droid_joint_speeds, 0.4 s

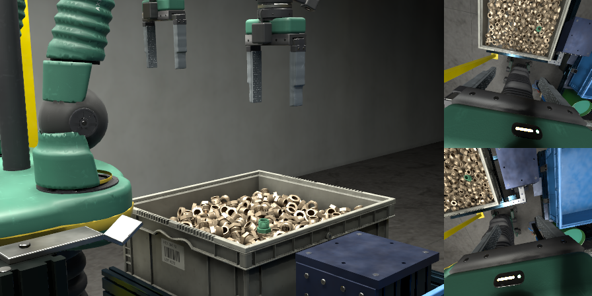R joints 7 6 -6 97 0 78 -17, 424 -283 545, -1 0 -100, 6 -100 0, 92. L joints -17 6 0 86 0 88 17, 425 85 602, 0 -1 -100, 0 -100 1, 110. Torso joints 730. Camera -356 -1121 661, 60 78 -18, 79 -62 -3

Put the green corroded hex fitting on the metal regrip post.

[-0.26, 0.35, 0.19, -0.07, 0.00, -0.28, 0.30, 0.26, 0.10, -0.10, -0.07, 0.13, 0.00, -0.03, -0.17, 0.00, 0.000]
